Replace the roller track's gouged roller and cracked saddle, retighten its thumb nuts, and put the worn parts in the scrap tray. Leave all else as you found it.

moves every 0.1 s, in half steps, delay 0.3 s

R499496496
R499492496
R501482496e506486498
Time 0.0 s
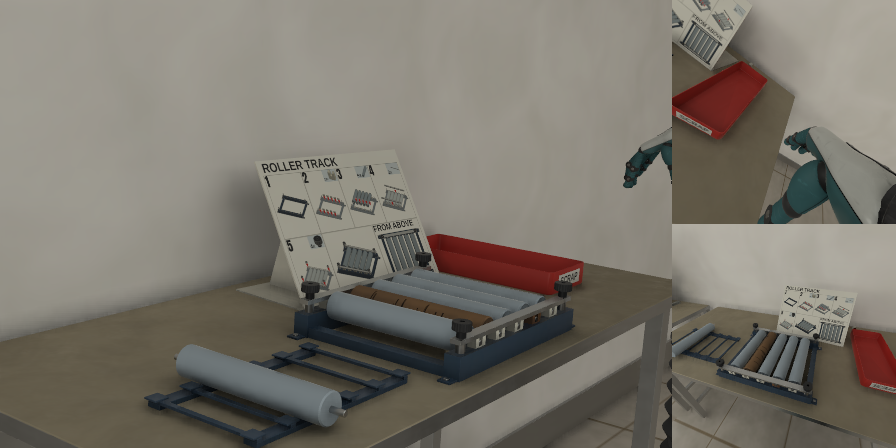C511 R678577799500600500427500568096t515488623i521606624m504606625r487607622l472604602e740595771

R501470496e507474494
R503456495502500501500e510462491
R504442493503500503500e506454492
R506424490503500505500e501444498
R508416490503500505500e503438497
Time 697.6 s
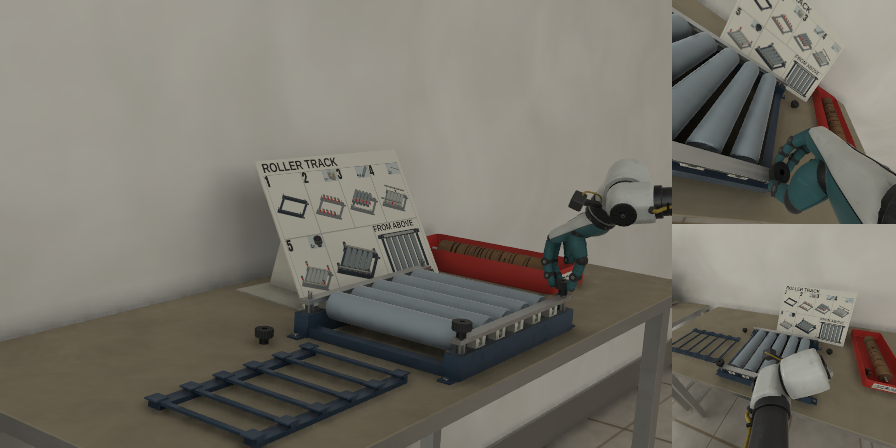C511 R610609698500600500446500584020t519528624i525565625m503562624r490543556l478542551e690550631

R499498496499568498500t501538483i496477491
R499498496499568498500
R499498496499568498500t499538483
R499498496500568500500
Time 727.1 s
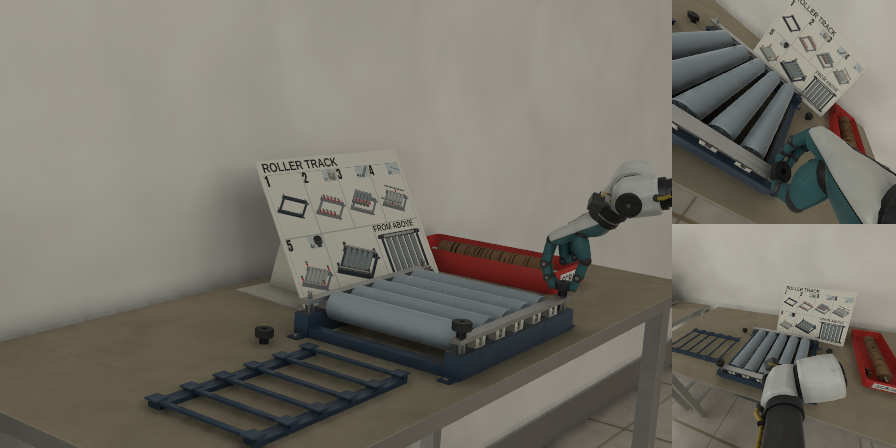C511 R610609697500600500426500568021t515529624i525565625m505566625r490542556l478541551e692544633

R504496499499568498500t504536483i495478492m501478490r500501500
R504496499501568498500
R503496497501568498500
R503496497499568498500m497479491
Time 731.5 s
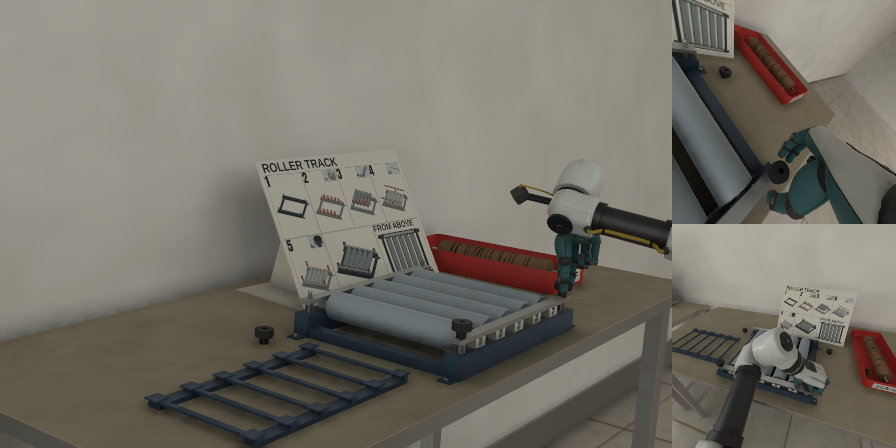C511 R610609697501600500521500598047t515515624i524577625m506578625r490540566l478539560e664573620

R499496498499416502500
R499496498498416501500
R500494500498420501500
R501494502501426502500
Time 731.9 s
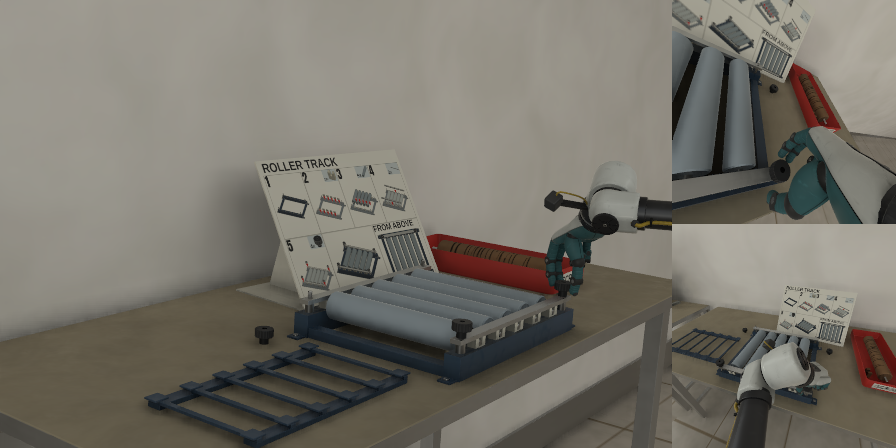C511 R610609697501600500465500594047t515515624i524577625m506578625r490540566l478539560e684561626

R501494502501432502500
R502496501501436502500
R502494501500438500500
R502494501500436500500
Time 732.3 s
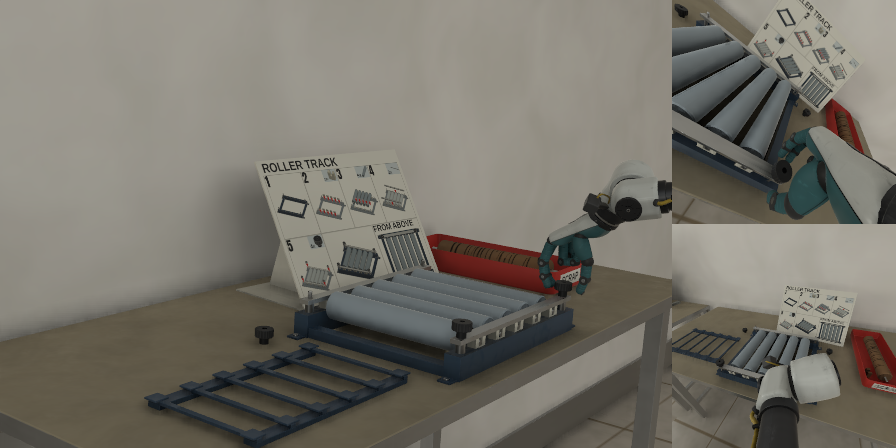C511 R610609697501600500423500564047t515515624i524577625m506578625r490540566l478539560e692545633

R499494498500432500500
R497496497500428500500
R497496497500424500500
R499498496500424500500
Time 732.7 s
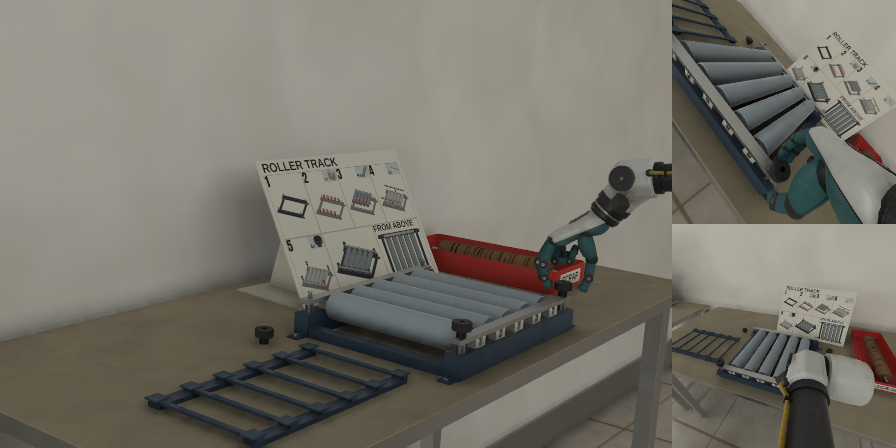C511 R611609697501600500404501527047t515515624i524577625m506578625r490540566l478539560e689543635

R498498494500430500500
R498496494500442500500
R500496494499458498500
R502496493499478498500
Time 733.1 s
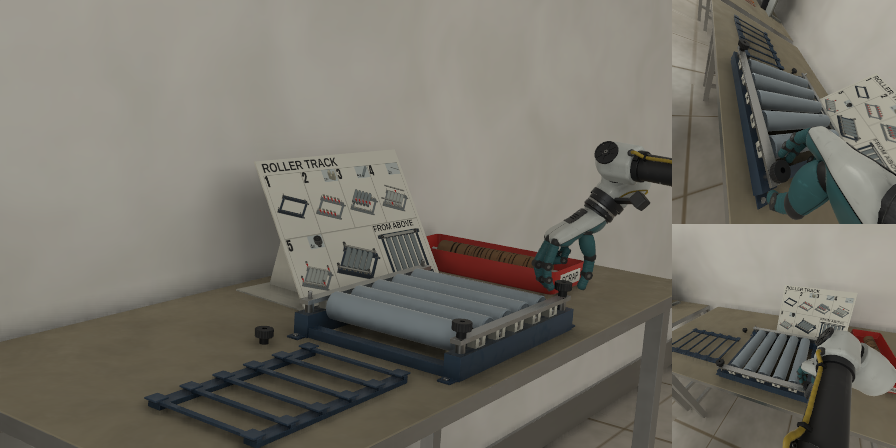C511 R610609698500600500402500480047t515515624i524577625m506578625r490540566l478539560e674550635

R502496493
hold
hold
Rt500505500i500495500m500495500
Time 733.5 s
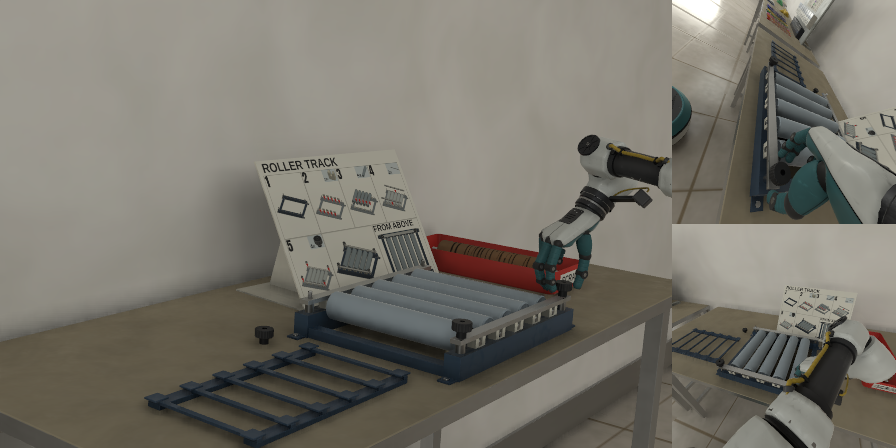C511 R610609697500600500410500456047t515515624i524577625m506578625r490540566l478539560e657550637

hold
Rt500505500i500495500m500495500
Rt500504500i500495500m500495500
Rt500504500i500495500m500495500
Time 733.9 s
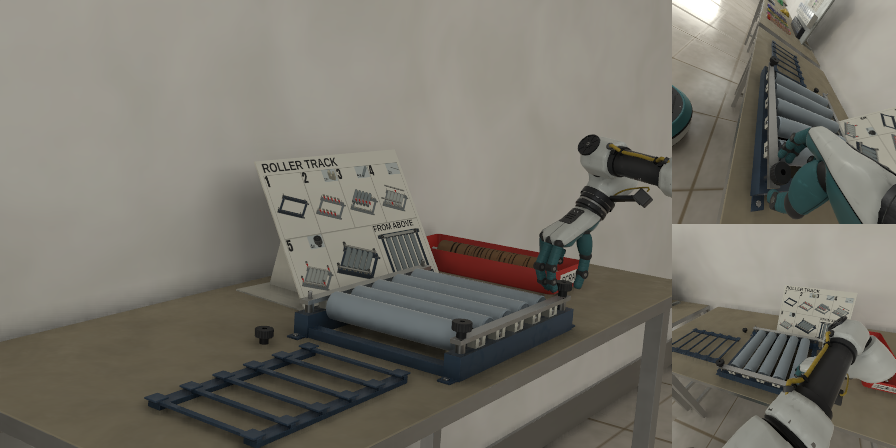C511 R610609697500600500410500457042t515518624i524575625m506575625r490540566l478539560e657550637

Rt500504500i500495500m500495500
Rt500504500i500495500m500495500
Rt500504500i500495500m500499500
Rt500505500i500501500
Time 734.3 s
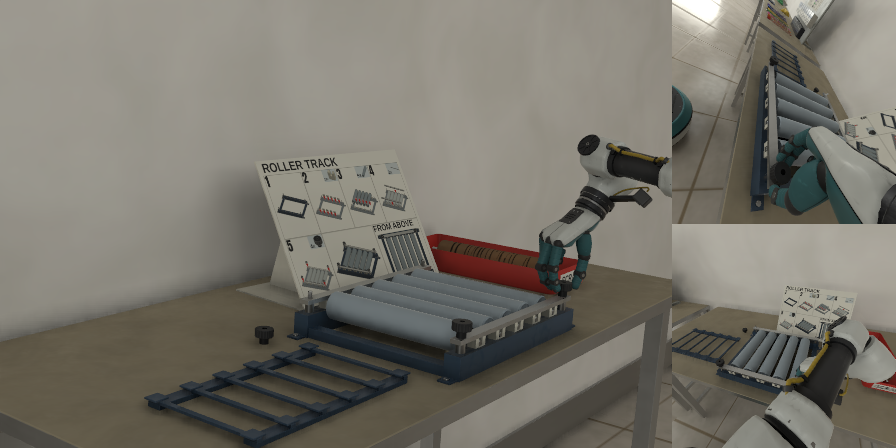C511 R610609697500600500410500457031t515523624i524568625m506569625r490540566l478539560e657550637

Rt501513497i499494498m500493497r500500499l501500499
Rt502527490i498486495m499485494r500500497l501500497
Rt504539482i497478492m499478490
Rr500500497l500500497
Ri497478492m499478490r500500497l500500498
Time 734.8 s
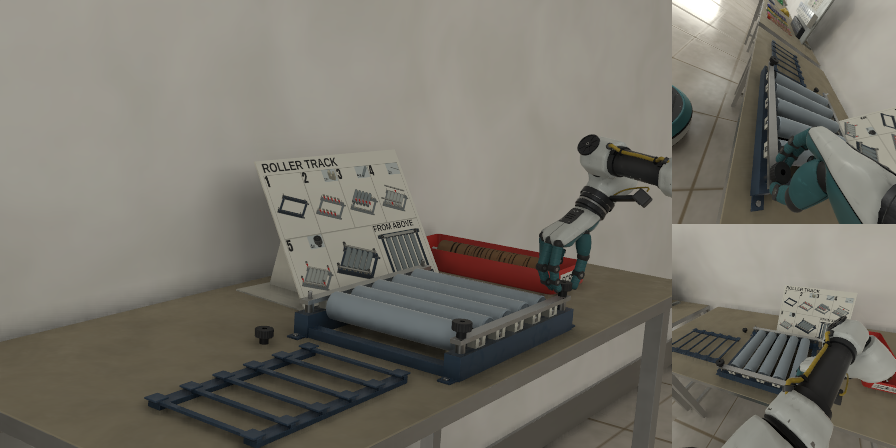C511 R610609697500600500410500457026t515526625i524567626m506568625r490540566l479539560e657550637

Rl501500498
Rt504538482r500500497l501501498
hold
Rr500501497l500500498
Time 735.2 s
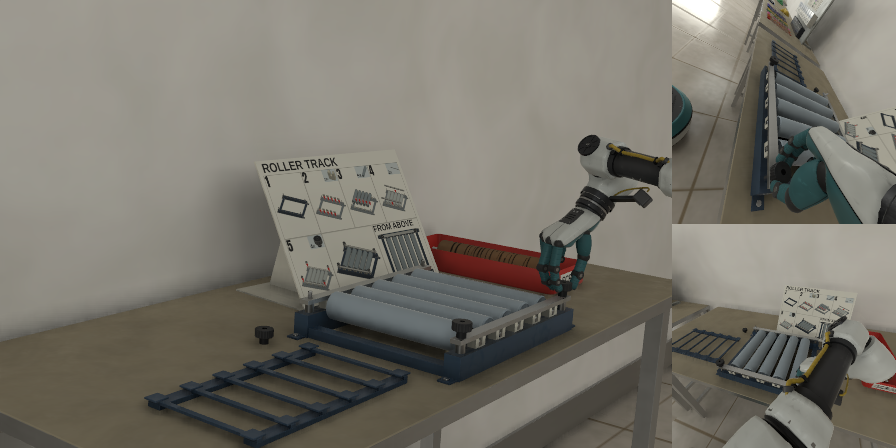C511 R610609697500600500410500457023t516528624i524565625m507567625r490540562l479539556e657550637

R503494495500510500500
R503494495502524499500r500501498l500500498
R503494497502544499500
R503494497500556500500
R503494497501564502500r499501499l500501499
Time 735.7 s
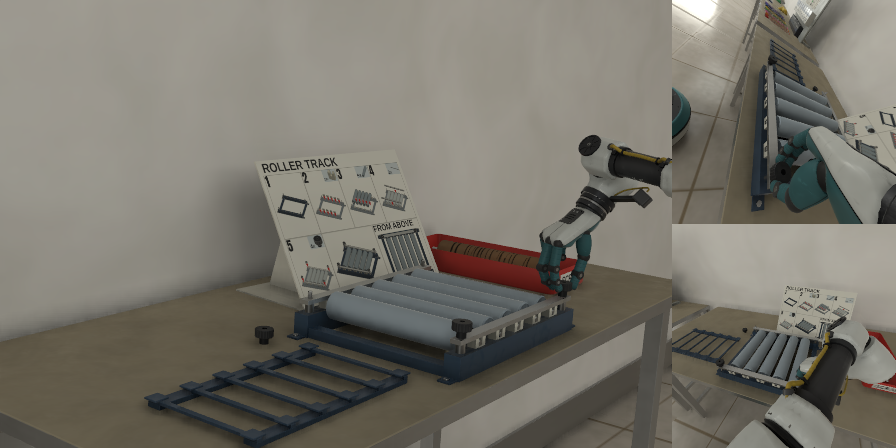C511 R610609697500600500408500460023t516528624i524565625m507567625r490541558l479540553e658550637

R503496497501568502500
R503496497502570499500
R503496497500568500500r500502499l500501500
R503496497500566500500
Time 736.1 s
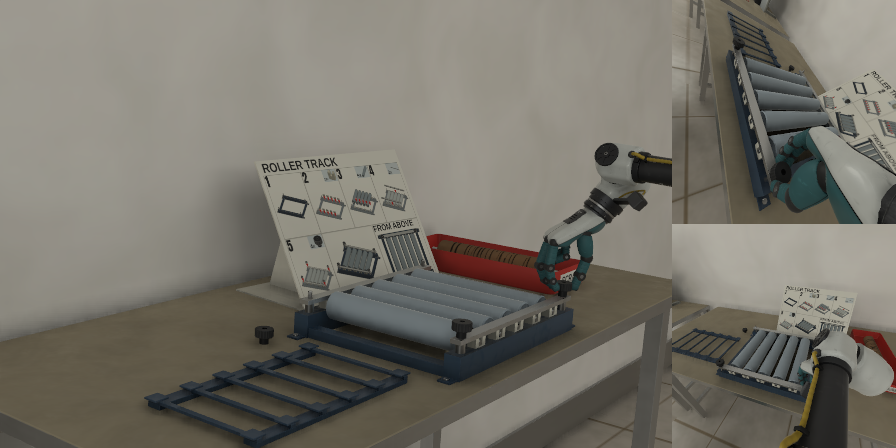C511 R610609697500600500400500495022t515528624i524565625m507567625r490541557l479541551e676550635

R503496497500566500500
R503494497502566499500
R503494497502564499500
R503496497500566500500
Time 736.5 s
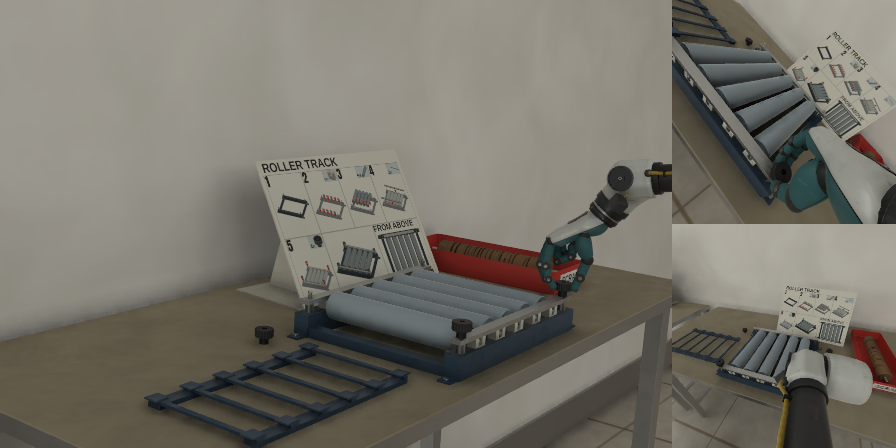C511 R610609697500600499408500538022t515529624i524565625m507567625r490543556l478542551e689543635

R503496497500568500500
R503496497500568500500
R505496497502568499500
R505496497501570498500
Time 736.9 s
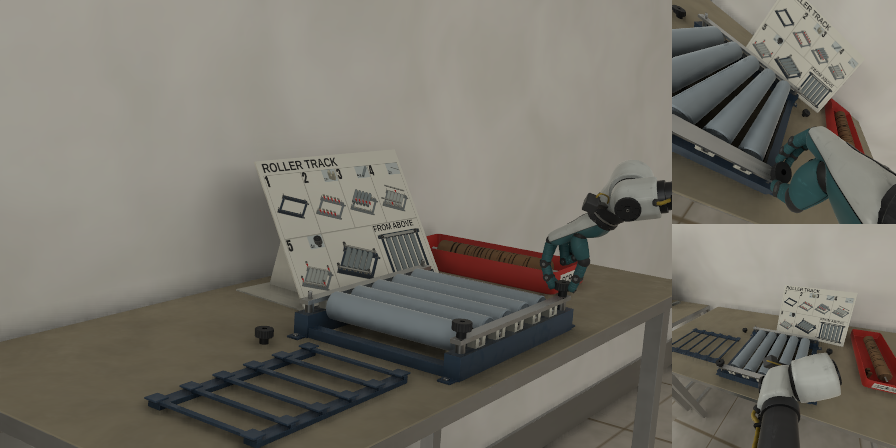C511 R610609697500600499431500573022t516529624i524565625m507567625r490543556l478542551e692545633

R505496497501570498500
R505496497499570498500
R505496497499568498500
R505496497499568498500
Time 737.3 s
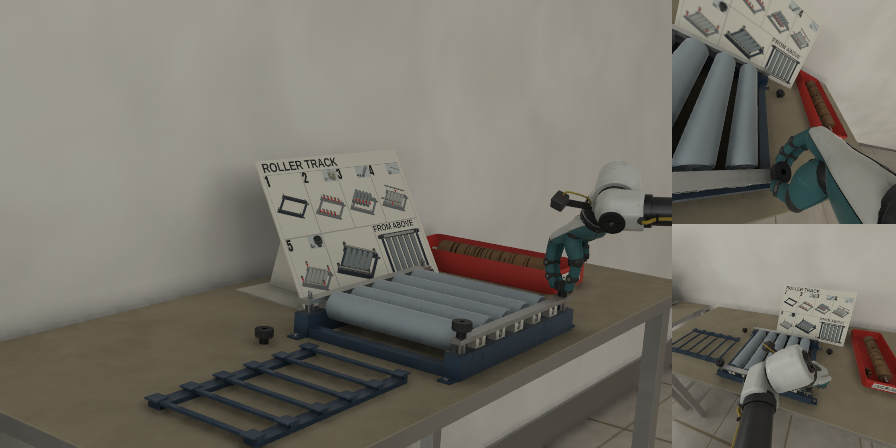C511 R610609697500600500469500595022t516529624i524566625m507567625r490543556l478542551e687558628

R505496497499568498500
R505496497499570498500
R505496497499570498500
R505496495499570498500
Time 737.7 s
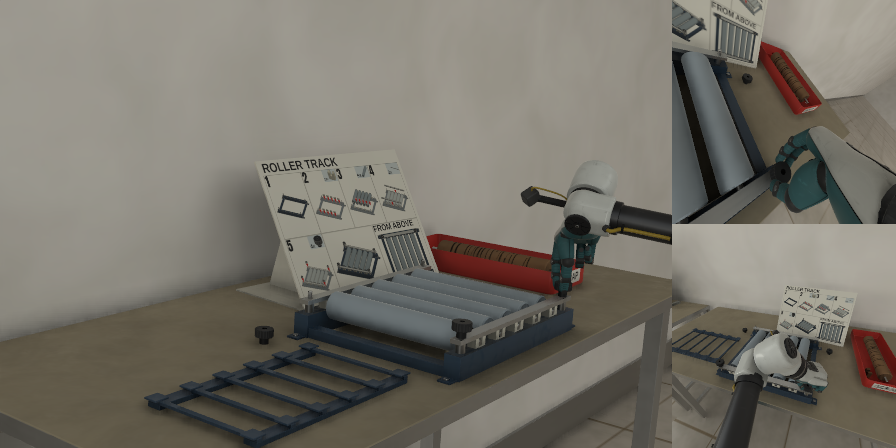C511 R610609697499600500512500599022t517529624i524565625m507567625r490543556l478542551e673570622

R505496495499568498500
R505496495499568498500
R505496495499568498500t501537482
R507496494499570498500
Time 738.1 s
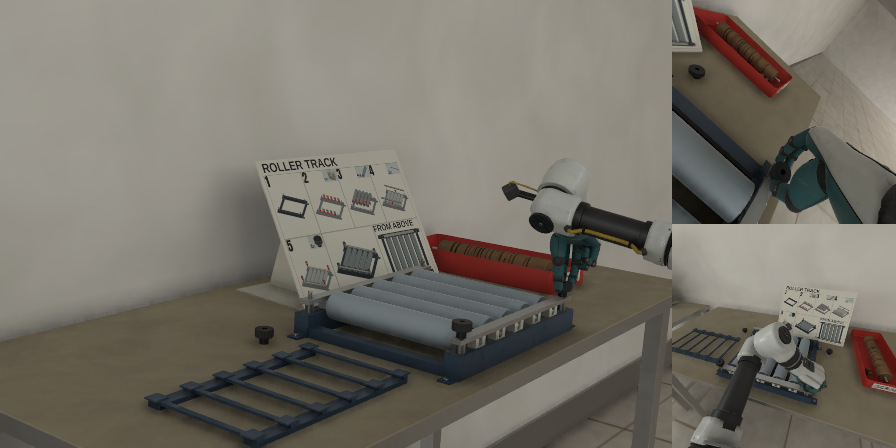C511 R610609697499600500554500584022t517529624i524565625m507567625r490543556l478542551e656574619

R507496494499570498500
R504496493499560498500
R504496493498546499500t502539482i497481493m498480491
R504496493498530499500
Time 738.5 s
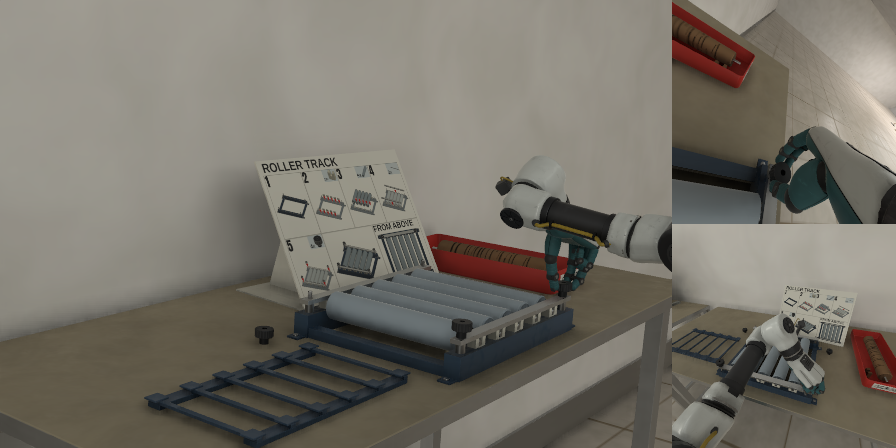C511 R610609698499600501585500553022t517527624i524564625m507566625r490543556l478542551e640571619

hold
hold
hold
Rt500527490i498487496m501488495
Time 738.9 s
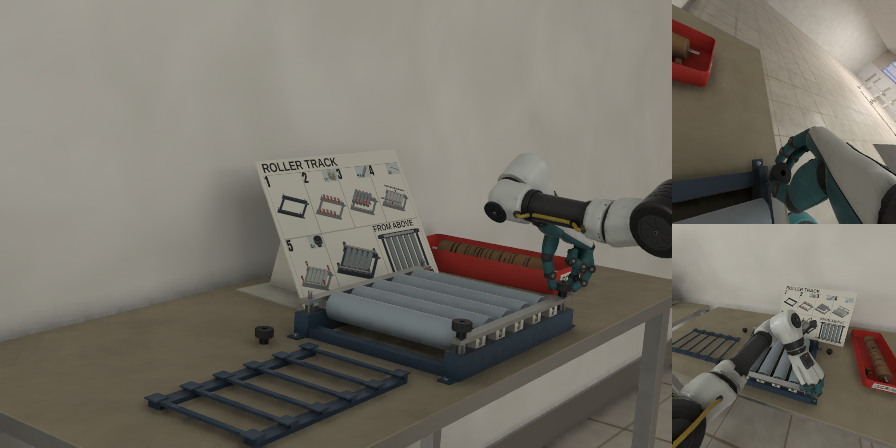C511 R610609698500600500596500528022t516527624i524564625m504565625r490543556l478542551e630563621

Rt500507498i500497499m500497499
Rt500499500i500501500m500501500
Rt500497500i500504500m499503500
Rt499494500i499507500m500507500r500499501l500500501
Rt498489500i499514500m501512500r500498503l501498503
Rt498490500i500510500r500497505l501497504
Rt499495500i500505500m502505500r500498506l500499504
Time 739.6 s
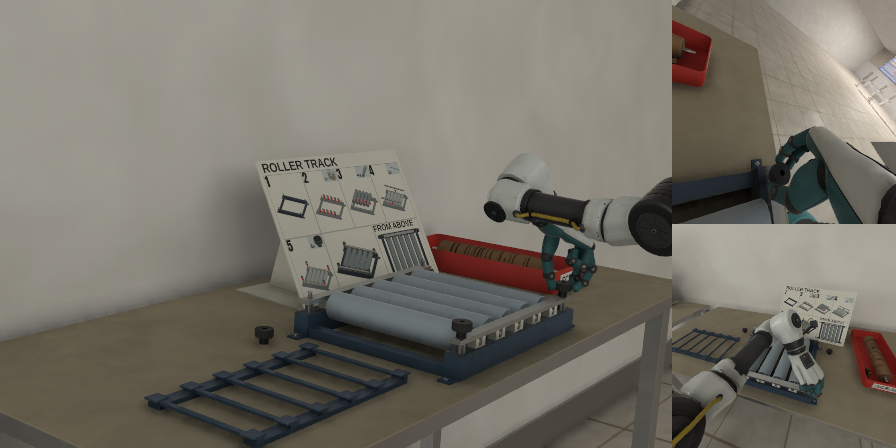C511 R610609697500600500596500527027t517524624i524566625m504566625r490543556l478542551e629562621

Rt499500500r500500504l500499503
Rt500502500m501500500r500501504
R501494496500496500500r500500502l500500502
R501494496500482500500r500500502l501500502
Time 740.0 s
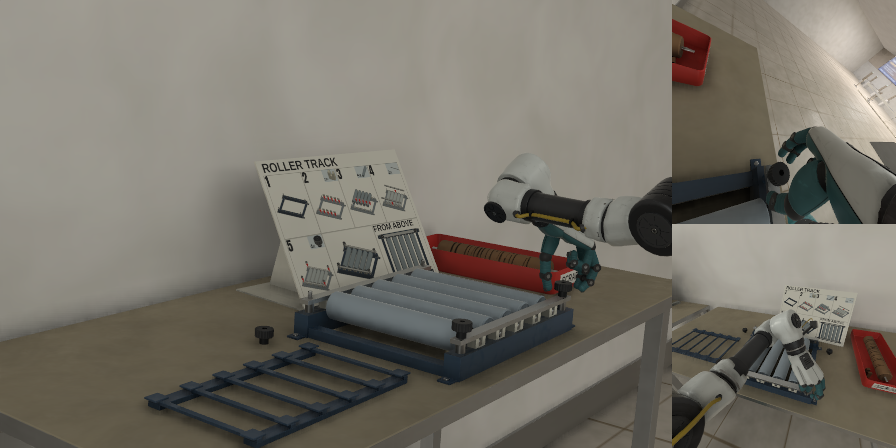C511 R610609697500600500596500527049t515514624i524578625m505578625r490540561l478539555e629562621

R503496495500464500500
R503496497502442499500r500500501l500500502
R503496497501426502500l500500501
R501496498501418502500
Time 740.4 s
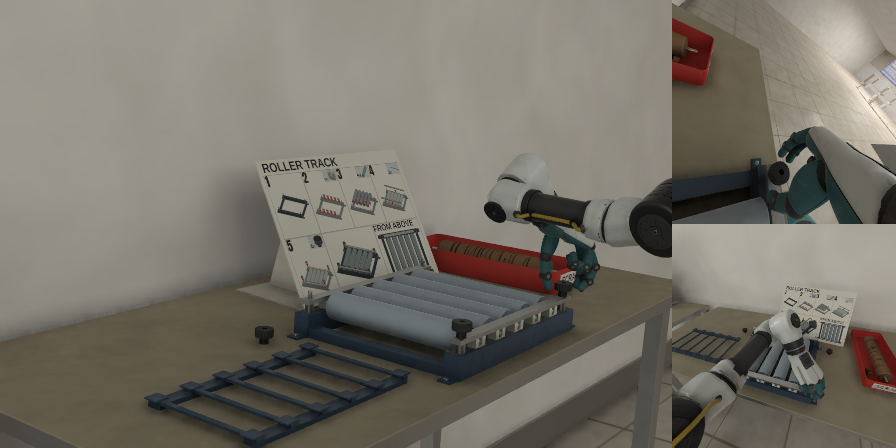C511 R610609697500600499595500531047t515516624i524578625m506577625r490541565l478539558e630564621

R501496498500416500500
R501496498500416500500
R501496498500416500500
R501496498501416502500
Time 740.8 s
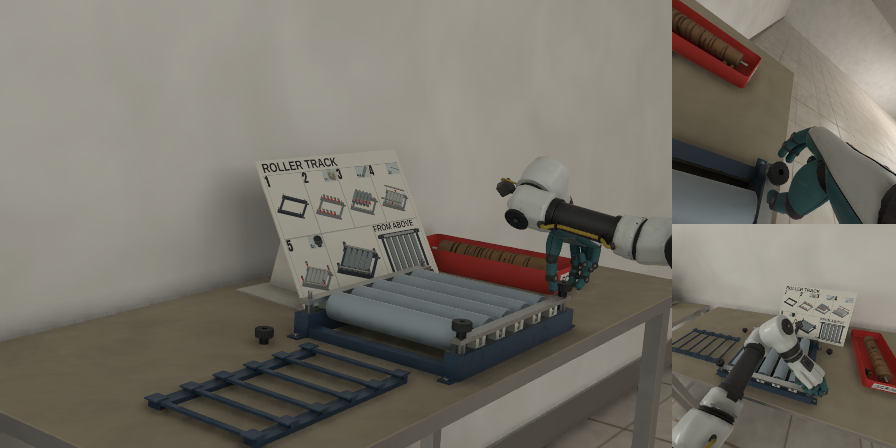C511 R610609697500600500573500569046t515516624i524578625m506577625r490541566l479539559e645572619

R499496498501418502500
R499496498501416502500
R499496496501416502500
R499496496498418501500
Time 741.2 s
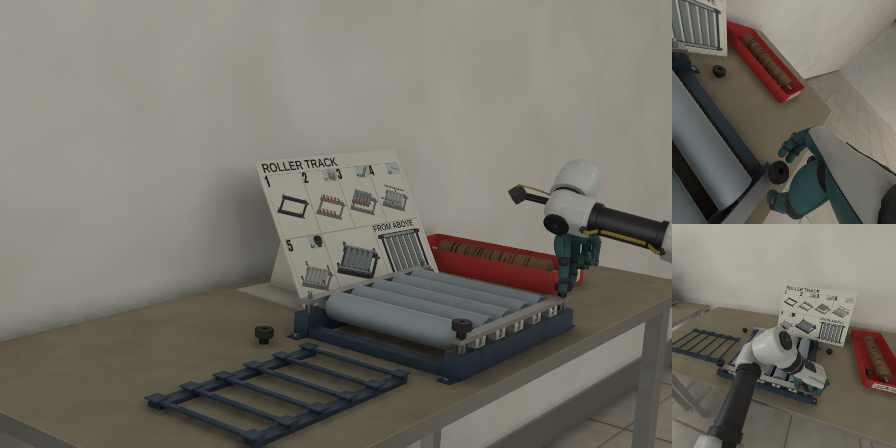C511 R610609697501600500526500597046t515516624i524578625m506577625r490541566l479539559e665573620

R499496498498418501500
R500494500499418502500
R500494500499420502500
R501494502501426502500
